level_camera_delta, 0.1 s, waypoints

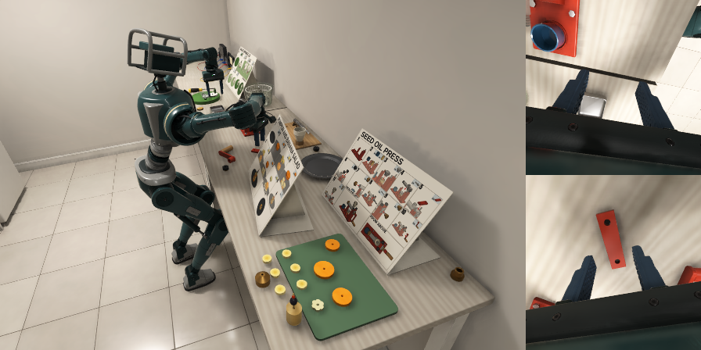R -51 719 1382, 0 100 0, -44 0 -90, 48. L -297 592 1747, 0 100 0, -95 0 -31, 62. Base. Camera 785, -3 55 83, 100 5 0

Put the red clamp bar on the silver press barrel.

R500502500500500500503 L501500500500499500500 B500500500
